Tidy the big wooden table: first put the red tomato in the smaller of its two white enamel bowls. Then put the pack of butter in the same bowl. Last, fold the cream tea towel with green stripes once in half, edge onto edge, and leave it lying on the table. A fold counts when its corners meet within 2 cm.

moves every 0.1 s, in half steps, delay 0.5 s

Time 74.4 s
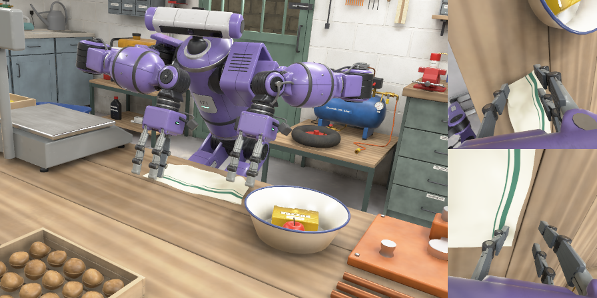C518 R459607523483594470454466418060e403544592 L522604512483594470454465418060e603550575

R500484500 L500488500
R500462500500500500530 L500474500
R500438506 L500458500
R501426517 L502444501500500500530
R502424539 L504434501
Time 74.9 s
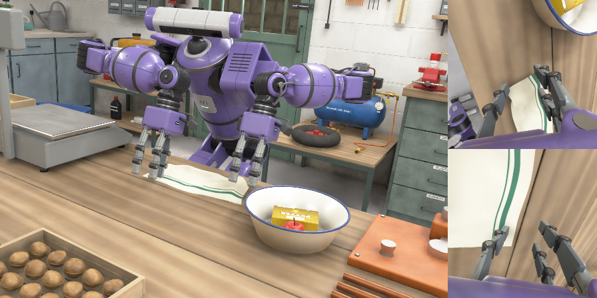C518 R459607523483594470454466418060e403544592 L523604513483594470454466418060e604551576

R505430561 L509432503
R503434573 L513430504
R504436577 L517428506
R504440575 L515432505
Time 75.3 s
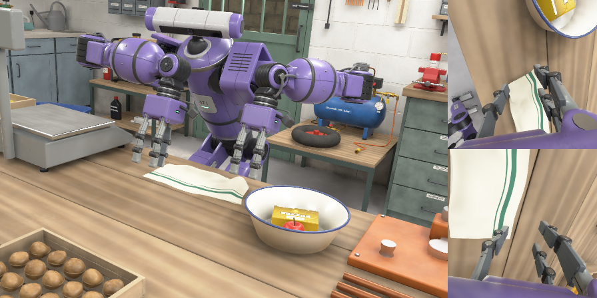C518 R459597524483594470454466418066e403540593 L523597513483594470454465418060e604551576

R504446571 L513442504
R503458554 L509456503
R501472536 L508472503
R501486517 L504488501
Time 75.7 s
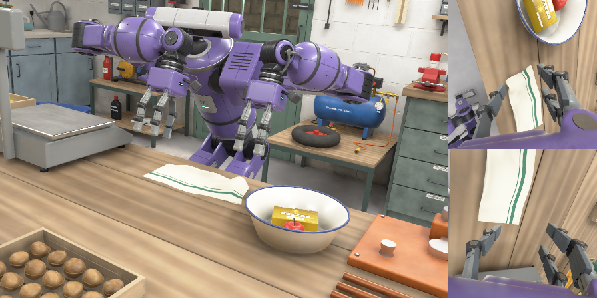C518 R460581537483594469454465418090e398531598 L525582514483594470454465418082e603551575

hold
L499500497
hold
L500500500
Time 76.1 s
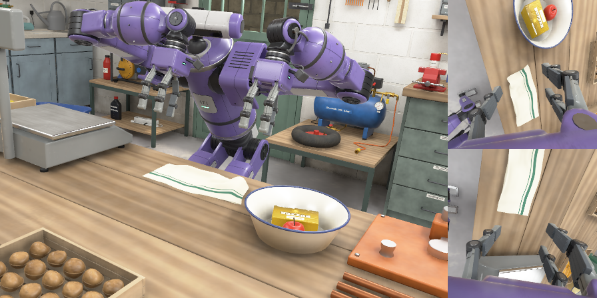C518 R460571551483594469454465418090e394523603 L528570515483594470454465418090e602550574

hold
hold
hold
hold
